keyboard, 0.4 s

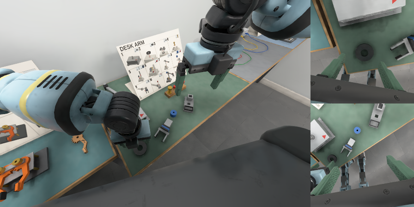R 125 214 229, 0 100 0, 97 0 24, 110. L -74 404 129, -1 100 -1, 98 1 18, 77. Base. Head -14 52. Camera 484, 0 79 62, 100 0 0

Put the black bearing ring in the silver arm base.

L> d5 f12 s3
